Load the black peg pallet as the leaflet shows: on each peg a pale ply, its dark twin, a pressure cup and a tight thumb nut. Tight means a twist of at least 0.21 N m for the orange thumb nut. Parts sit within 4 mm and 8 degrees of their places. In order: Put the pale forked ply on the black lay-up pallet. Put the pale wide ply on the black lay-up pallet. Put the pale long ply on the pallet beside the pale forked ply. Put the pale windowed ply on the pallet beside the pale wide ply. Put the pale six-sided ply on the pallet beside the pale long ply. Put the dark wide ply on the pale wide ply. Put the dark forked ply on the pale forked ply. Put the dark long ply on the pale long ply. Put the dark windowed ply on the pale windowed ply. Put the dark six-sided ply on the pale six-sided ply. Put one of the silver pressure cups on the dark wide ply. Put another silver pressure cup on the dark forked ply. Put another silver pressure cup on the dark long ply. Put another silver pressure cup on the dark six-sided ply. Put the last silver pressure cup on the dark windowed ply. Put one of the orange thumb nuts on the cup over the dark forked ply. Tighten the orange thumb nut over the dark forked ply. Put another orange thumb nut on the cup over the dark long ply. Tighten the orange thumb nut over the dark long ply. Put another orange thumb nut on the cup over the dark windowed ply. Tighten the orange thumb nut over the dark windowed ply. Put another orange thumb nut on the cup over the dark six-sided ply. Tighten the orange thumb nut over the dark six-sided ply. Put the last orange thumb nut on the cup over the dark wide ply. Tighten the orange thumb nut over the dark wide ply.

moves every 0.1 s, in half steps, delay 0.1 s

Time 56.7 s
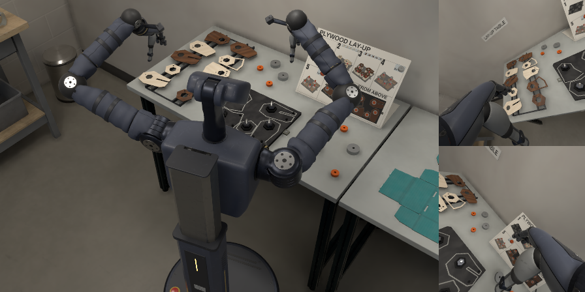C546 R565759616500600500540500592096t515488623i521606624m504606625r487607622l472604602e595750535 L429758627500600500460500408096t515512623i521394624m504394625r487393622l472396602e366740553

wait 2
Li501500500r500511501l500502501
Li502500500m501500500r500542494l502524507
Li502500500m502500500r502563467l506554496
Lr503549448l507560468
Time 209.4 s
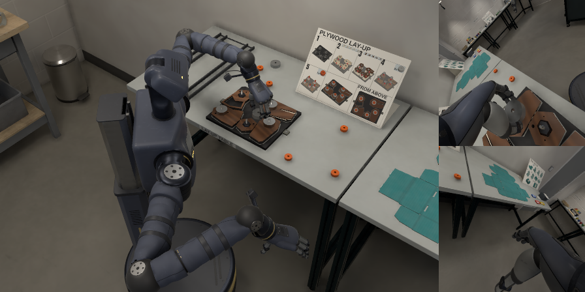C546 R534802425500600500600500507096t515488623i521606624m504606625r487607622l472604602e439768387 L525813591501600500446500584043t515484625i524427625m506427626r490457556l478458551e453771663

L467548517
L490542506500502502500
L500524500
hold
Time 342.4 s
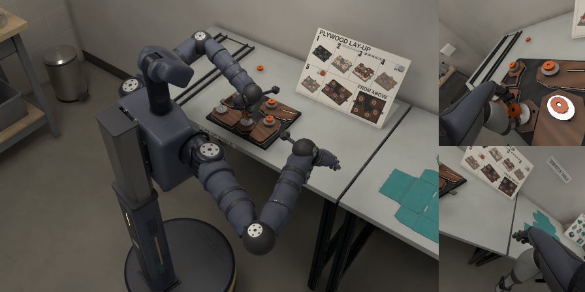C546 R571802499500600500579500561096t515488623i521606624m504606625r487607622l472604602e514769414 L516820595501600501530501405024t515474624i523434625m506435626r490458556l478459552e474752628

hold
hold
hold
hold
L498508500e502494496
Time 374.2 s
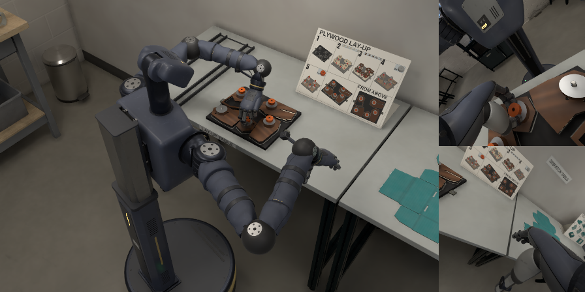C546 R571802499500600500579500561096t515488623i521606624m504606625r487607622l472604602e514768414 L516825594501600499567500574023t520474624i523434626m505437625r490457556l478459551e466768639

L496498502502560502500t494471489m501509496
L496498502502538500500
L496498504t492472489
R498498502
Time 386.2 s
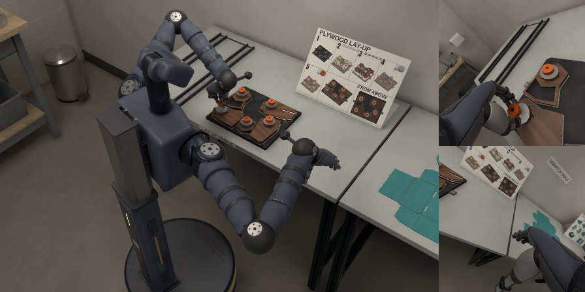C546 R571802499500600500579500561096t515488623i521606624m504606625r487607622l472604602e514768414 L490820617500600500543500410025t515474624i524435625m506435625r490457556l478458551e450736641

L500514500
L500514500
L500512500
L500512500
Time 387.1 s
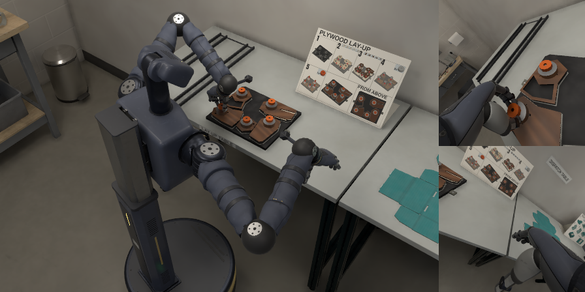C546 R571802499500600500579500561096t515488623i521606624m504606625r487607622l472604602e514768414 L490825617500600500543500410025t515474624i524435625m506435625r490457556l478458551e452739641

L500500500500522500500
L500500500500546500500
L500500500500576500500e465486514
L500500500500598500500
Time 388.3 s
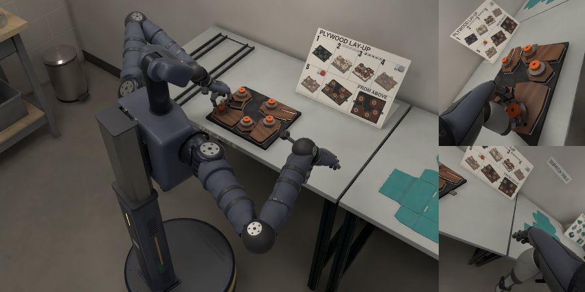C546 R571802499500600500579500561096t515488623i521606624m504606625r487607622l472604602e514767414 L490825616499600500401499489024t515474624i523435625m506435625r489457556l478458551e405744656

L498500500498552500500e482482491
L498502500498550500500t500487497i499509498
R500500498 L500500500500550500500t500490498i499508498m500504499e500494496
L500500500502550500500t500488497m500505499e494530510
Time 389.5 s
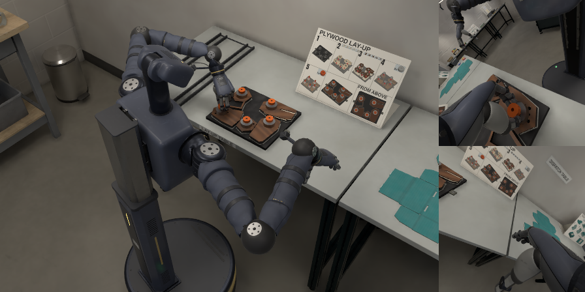C546 R571802499500600500579500561096t515488623i521606624m504606625r487607622l472604602e514768414 L490825616500600500482500598025t515474624i524435625m506434625r489457556l478458551e414764660

L500500502500610500500t501484496m500507498
L500500502502610500500e599496480
L500502500502612500500i499510497e595488474
L500502500502612500500e585482470
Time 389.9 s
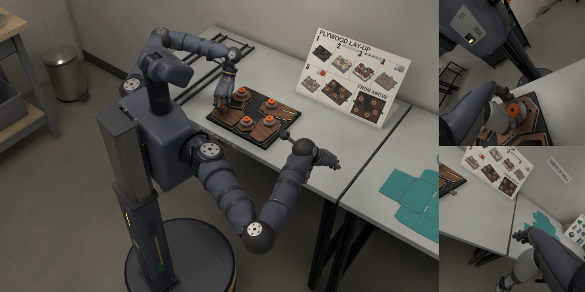C546 R571802499500600500579500561096t515488623i521606624m504606625r487607622l472604602e514768414 L490825616501600499561500579024t516474624i523435625m506435625r489457556l478458551e435764657

L500500502502610500500
L500500502504610500500e565474467
L500502502504612498500e555456466
L500500502502604498500e541446466
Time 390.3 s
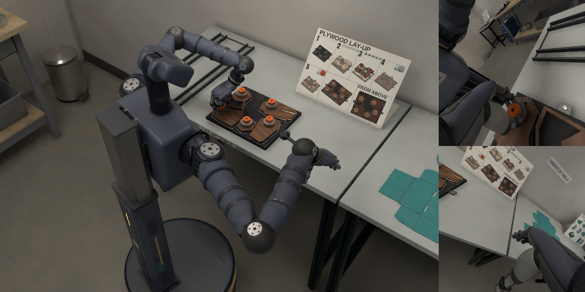C546 R571802499500600500579500561096t515488623i521606624m504606625r487607622l472604602e514767414 L490825617501600499600499506024t516474624i524435625m506435625r489457556l478458551e449758650

L500500502502590500500t499483495e527454473
L500500502504564500500
L500500502502530500500
hold
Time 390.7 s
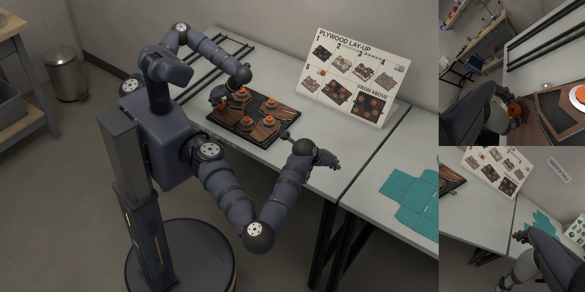C546 R571802499500600500579500561096t515488623i521606624m504606625r487607622l472604602e514768414 L490825617499600499592500460024t516474624i524435625m506435625r489457556l478458551e452753647

L500500500502500498500t498489497i499507498m501503499
L500500500
hold
Lt500494499i499504499m500502499
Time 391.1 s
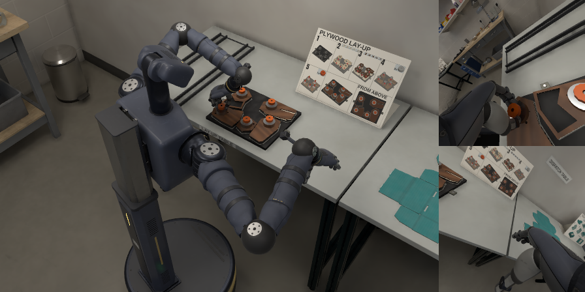C546 R571802499500600500579500561096t515488623i521606624m504606625r487607622l472604602e514768414 L490825617500600500592500460025t515474624i524435625m507434625r489457556l478458551e452753647

L500500500500496500500t501500500i499500500m499500500
L500500500500486500500t501501500i500499500m499499500
L500500500500474500500t500502500i500497500m500498500
L500500500500448500500t500503500i500496500m500496500
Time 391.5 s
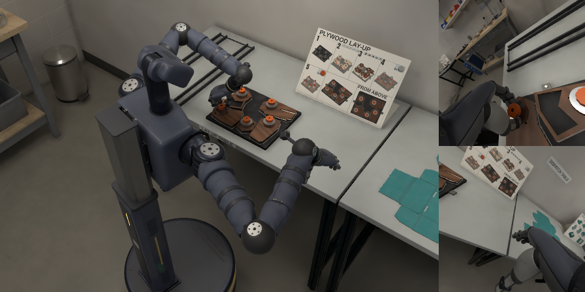C546 R571802499500600500579500561096t515488623i521606624m504606625r487607622l472604602e514768414 L490825617500600500594500467028t515476624i524433625m506433625r489457556l478458551e452753647

L498500500500416500500t500505500i500494500m500495500r500501502l500501501e479508515
L498500500500396500500t500503500i500496500m500496500r500502504l500500503
L500500500500390500500t500501500r500501503l500501503e453508526
L500500500500388500500r500501506l501502506
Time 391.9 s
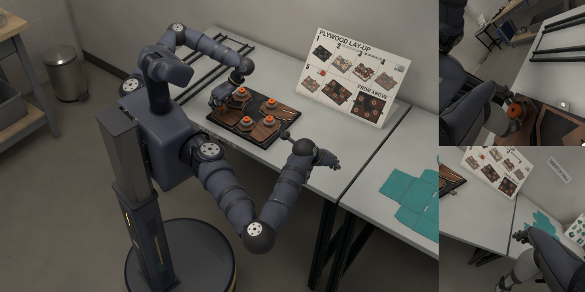C546 R571802499500600500579500561096t515488623i521606624m504606625r487607622l472604602e514768414 L490825616500600500595500532038t515480624i524427625m506428625r490459559l478459553e448755650

L500498500500388498500m500499500e427504531
L500500500498390498500r500501505
L498500502498390498500r500500502l500500502e411500526
L498500500500390500500r500500502
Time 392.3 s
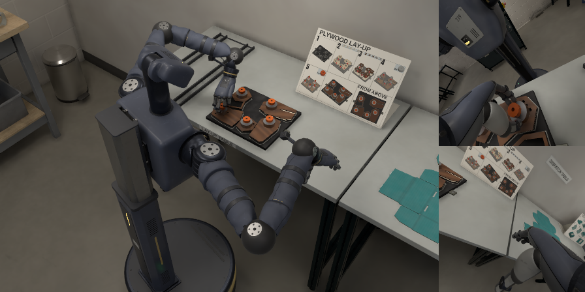C546 R571802499500600500579500561096t515488623i521606624m504606625r487607622l472604602e514768414 L490825617500600501529500596038t515480624i524427625m506427625r490460565l478461559e428756657

L500498500500390498500e399492514
L500498500500390498500
L500498500500394498500e414478498
L500498498500406498500
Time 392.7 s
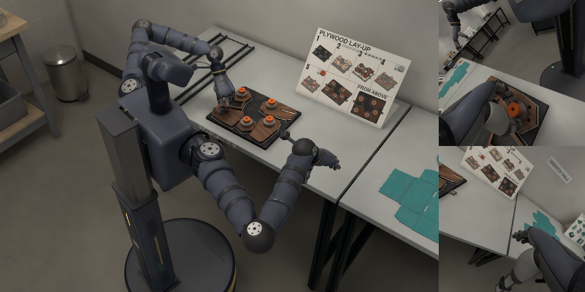C546 R571802499500600500579500561096t515488623i521606624m504606625r487607622l472604602e514767414 L490825617499600501448499586038t515480624i524427625m506427625r490460566l478461559e408753659

L500498498500426498500e457464488
L500498498500442498500
L500500500500446498500e493446480
L500500500500446500500e507436476
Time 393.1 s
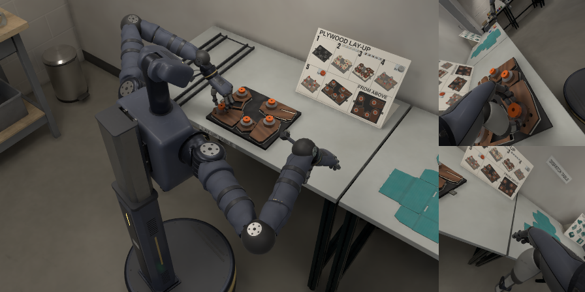C546 R571802499500600500579500561096t515488623i521606624m504606625r487607622l472604602e514768414 L490825617500600500416500555038t515480624i524427625m506427625r490460566l478461559e403747656

L498498498500450502500e505458484
L498500496500452502500e496502500
L500500500500452500500e489536514
L502500504500452498500e491550518
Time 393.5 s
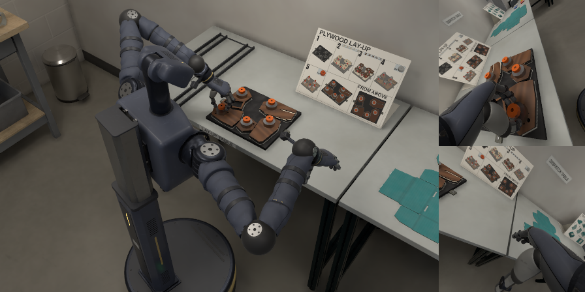C546 R571802498500600500579500561096t515488623i521606624m504606625r487607622l472604602e514768414 L490825616499600500401499515038t515480624i524427625m506427625r490460566l478461559e402742655

L500500502500442500500e505556520
L500500500500422500500e531566521
L502498500502406500500e567548517
L502500500500396500500
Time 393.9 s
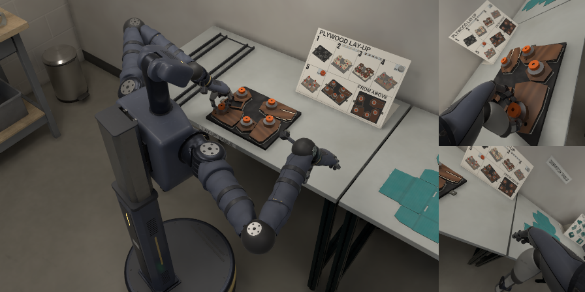C546 R571802499500600500579500561096t515488623i521606624m504606625r487607622l472604602e514768414 L490824617499600500409499460038t515480624i524427625m506427625r490460566l478461559e409754659

L502500500500390500500e631486484
L500500500502388502500e641474468
L500500498502388502500e628478460
L498500498500390502500e608486455
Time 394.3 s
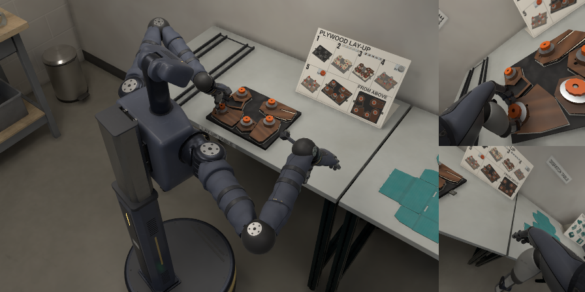C546 R571802499500600500579500561096t515488623i521606624m504606625r487607622l472604602e514768414 L490824617501600499470500405038t515480624i524427625m506427625r490460566l478461559e436751654

L498500500500394504500e586468452
L498500500500406504500e564456453
L498500498500426502500e542454458
L500500498500460502500
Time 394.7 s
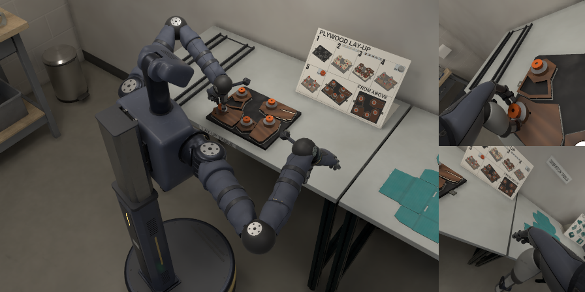C546 R571802499500600500579500561096t515488623i521606624m504606625r487607622l472604602e514768414 L490825617500600500538500407038t515480624i524427625m506427625r490460566l478461559e450743645

L500498500
hold
L498500502500500500500
L500500500
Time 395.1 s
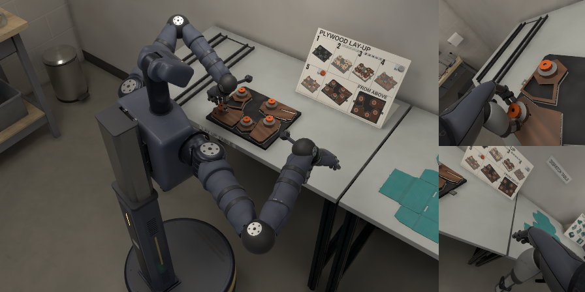C546 R571802499500600500579500561096t515488623i521606624m504606625r487607622l472604602e514767414 L490824617500600500543500410038t515480624i524427625m506427625r490460566l478461559e451743644

hold
hold
Lt500498500i500502500m500501500
L500500500500502500500t500495500i500505500m500505500
L500500500500504500500i500505500
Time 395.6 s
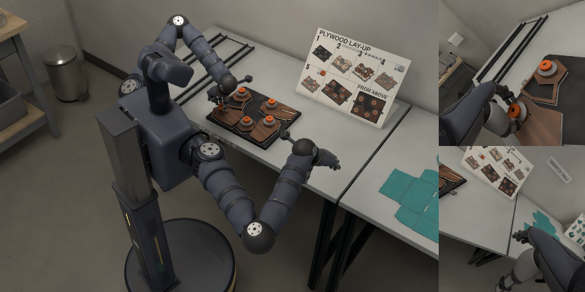C546 R571802499500600500579500561096t515488623i521606624m504606625r487607622l472604602e514767414 L490824617500600500543500410036t515479624i524428625m506427625r490460566l478461559e451743644

L500500500500506500500t500496500i500505500m500505500
L500500500500508500500t500496500i500505500m500505500
L498500500500514500500t500501500i500505500m500505500
L498500500500530500500t500497499i500502499m500501499e488490503
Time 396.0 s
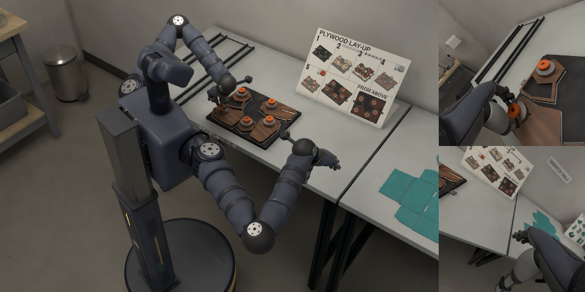C546 R571802499500600500579500561096t515488623i521606624m504606625r487607622l472604602e514767414 L490824617500600500537500407027t515475625i524434626m506433626r490460566l478461559e450742644

L500500500500548500500t500489497i499504498m500503498r500500498l501500498
L500500500500574500500t501482496i499506498m500505498r500500497
L500500500498598500500t501482496i499508498m500506498l501499497e435490527
L500500502498606498500m500507498r500500497
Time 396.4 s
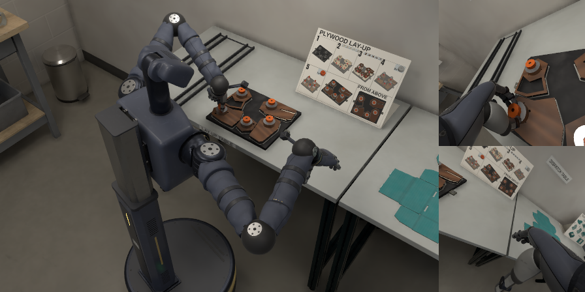C546 R571802498500600500579500561096t515488623i521606624m504606625r487607622l472604602e514768414 L490825617499600500492500400025t516474624i524434625m506434625r490460564l479461558e441740648

L500500502500608498500i499509498r500500497l501500498e394504539
L500500500500608498500r500500497l500500498
L500500500500608500500t500483495r500500497l500500498e373522529
L500500500500602500500
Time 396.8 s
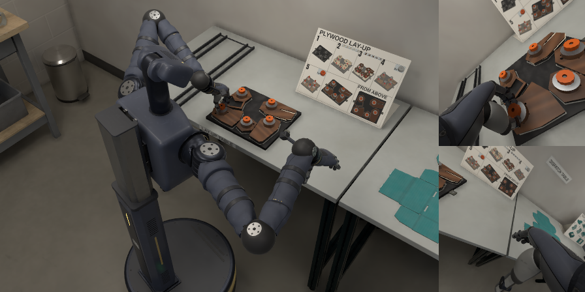C546 R571802499500600500579500561096t515488623i521606624m504606625r487607622l472604602e514768414 L490825617499600500421499438024t516474624i524435625m506434625r490460561l479460555e416743655

L500500500500594500500r500499497l500499498e410508506
L500500500498580498500e444486492
L500500500498562498500
L500500500498550500500r500499498l500499498
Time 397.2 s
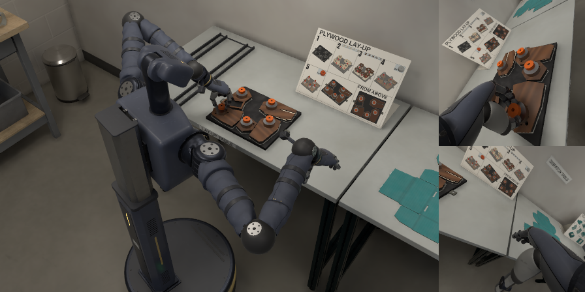C546 R571802499500600500579500561096t515488623i521606624m504606625r487607622l472604602e514767414 L490825616500600500400500500024t515473624i524435625m506434625r490459558l478459553e403741654

L500500502500548500500e500484492
L502500502500548500500e496510504
L502500500500550500500r500498499e491546516
L500500502500552500500e491566522
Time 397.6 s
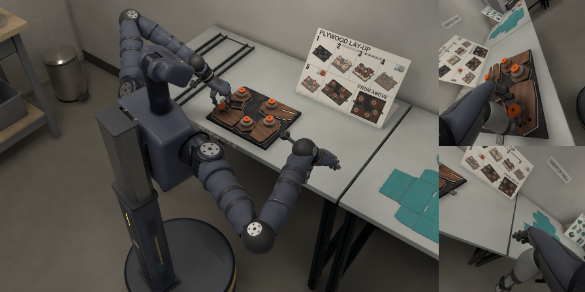C546 R571802499500600500579500561096t515488623i521606624m504606625r487607622l472604602e514768414 L490825616499600500407499536024t515474624i524435625m506434625r490458556l478458551e402744655

L500500502500554500500e495570522
L500500500500558500500e509564518
L500500500500574500500e527570517
L500500500500594500500
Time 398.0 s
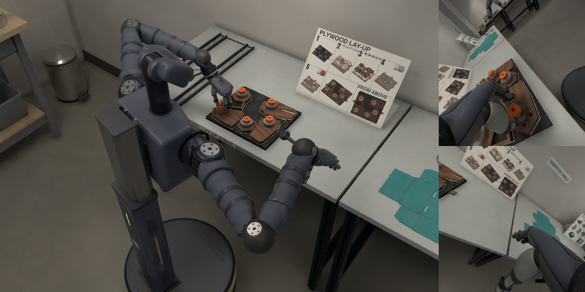C546 R571802499500600500579500561096t515488623i521606624m504606625r487607622l472604602e514768414 L490825616500600501431499572024t515474624i524435626m506434625r490457556l478458551e404759659

L500500500500606500500
L500500500500610500500e592514498
L500500500500610500500
L500500500502610502500e599502484
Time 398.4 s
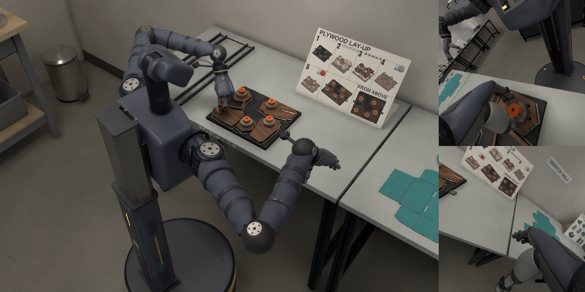C546 R571802499500600500579500561096t515488623i521606624m504606625r487607622l472604602e514767414 L490825617501600500503500600024t515474624i524435626m506434625r490457556l478458551e422763660

L500500500502610502500e599492476
L500500500502610502500e591480470
L500500500502610500500
L498500500502610500500e569488469
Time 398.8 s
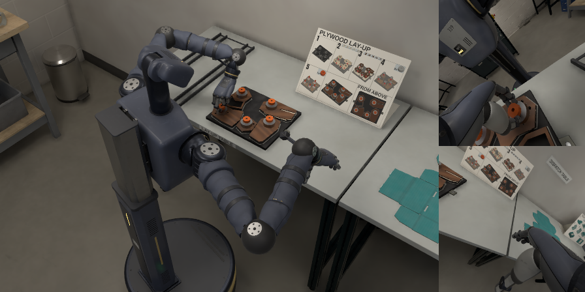C546 R571802499500600500579500561096t515488623i521606624m504606625r487607622l472604602e514768414 L490825617501600499576500565024t515474624i524435626m506434625r490457556l478458551e441761654

L500500500504610500500e559474467
L500500500504608500500e547460468
L500500500504598500500e535462472
L500500500504582500500e525462475
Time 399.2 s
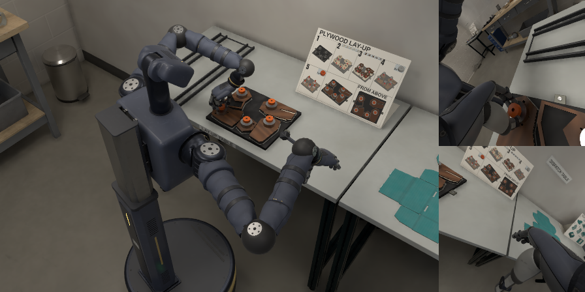C546 R571802499500600500579500561096t515488623i521606624m504606625r487607622l472604602e514767414 L490825616501600499599499489024t516474624i524435626m506434625r490457556l478458551e451755648

L500500500502550500500
L500500500502518500500
L500500500502504500500
hold
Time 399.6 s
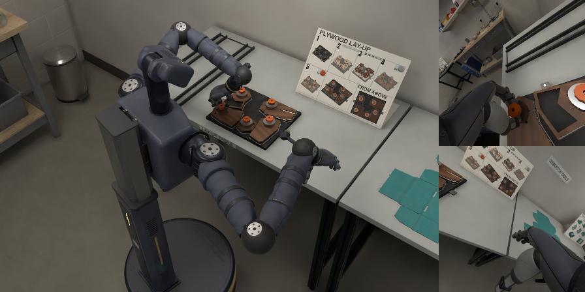C546 R571802499500600500579500561096t515488623i521606624m504606625r487607622l472604602e514768414 L490825617500600499592500460024t516474624i524435626m506434625r490457556l478458551e453752646

Lt500487497i498507498m500506498
L498500500500498500500t500495499i499503499m500502499
L498498500500494500500t500501500i500499500m500499500e500494498
L500500500500482500500t500502500i500498500m500498500e498494500
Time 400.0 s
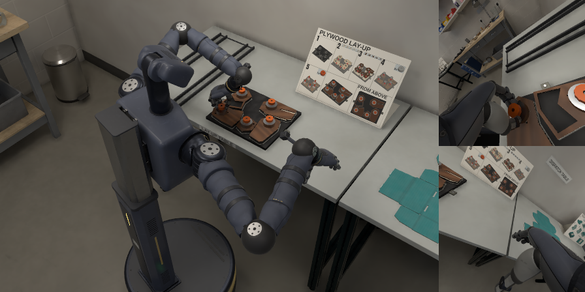C546 R571802499500600500579500561096t515488623i521606624m504606625r487607622l472604602e514768414 L490825617500600499592500462027t515475624i524434625m506433625r490457556l478458551e453751646

L500500500502466500500t500502500i500497500m500497500
L498500500500434500500t500504500i500496500m500496500
L500500502500406500500t500504500i500494500m500495500r500501502l500501501e473512519
L500500502500392500500t500502500r500502506l501502505
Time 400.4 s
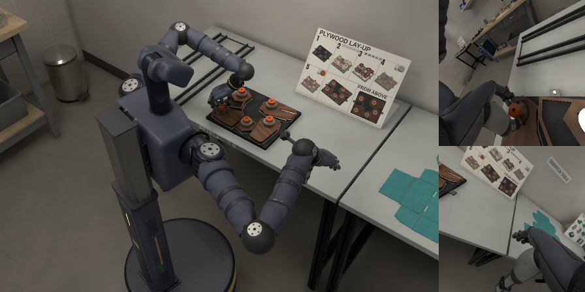C546 R571802499500600500579500561096t515488623i521606624m504606625r487607622l472604602e513767414 L490825616500600500600500509035t515479624i524429626m506429625r490457556l478458551e450753648

L500500500500390500500i500498500r500502504l500502504e449508528
L498500500500390498500r500503504l500500504
L500498500500388498500r500502504l501501504e423502531
L500498500498388500500l501501504
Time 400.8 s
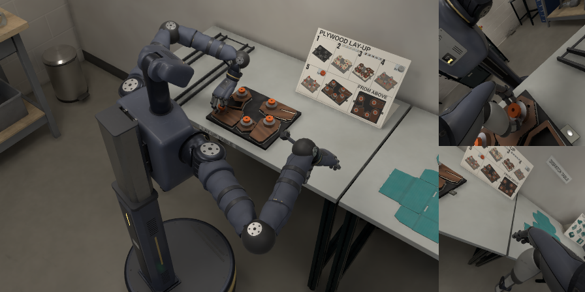C546 R571802499500600500579500561096t515488623i521606624m504606625r487607622l472604602e514768414 L490825616500600501567499574038t515479624i524427626m506427625r490460561l478460556e441755653

L500500502500390500500e407496524
L498500502500390498500r500500502
L498498500500390498500r500499501e397506514
L500498500500394498500r500499501
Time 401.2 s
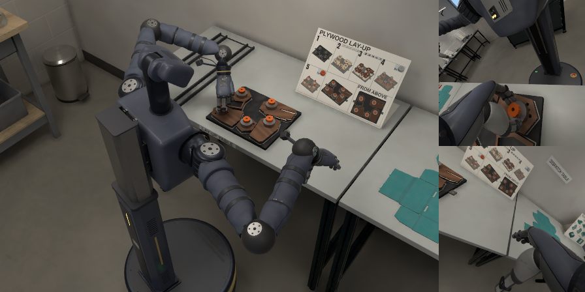C546 R571802499500600500579500561096t515488623i521606624m504606625r487607622l472604602e514768414 L490825617499600501478499598038t515479624i524427626m506427625r490461565l479461559e416755659

L500500500500398498500r500499501
L500498498500414498500e444470490
L500498498500434498500
L500498498500444498500
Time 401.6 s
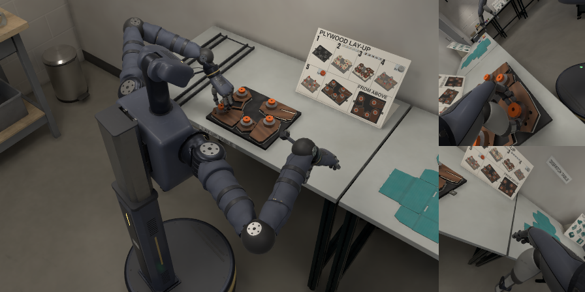C546 R571802499500600500579500561096t515488623i521606624m504606625r487607622l472604602e514768414 L490825617499600500423499564038t515479624i524427626m506427625r490460566l479461559e403750657

L500500498500448500500e486470491
L498500498500448500500e490488494
L498500500500446500500e486512503
L500500500500444500500e492534508
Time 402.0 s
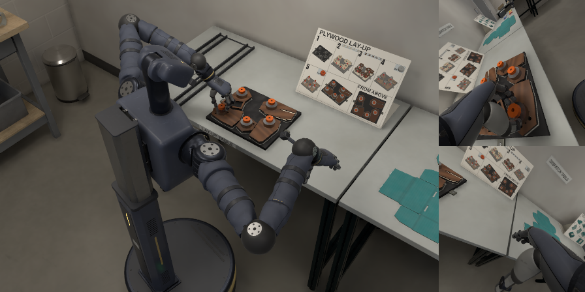C546 R571802499500600500579500561096t515488623i521606624m504606625r487607622l472604602e514768414 L490825616500600500404500529038t515479624i524427626m506427625r490460566l479461559e400747656

L502500502500444500500e499544512
L502500502502436500500e511550516
L500500502502420500500e539552514
L500500500500408500500
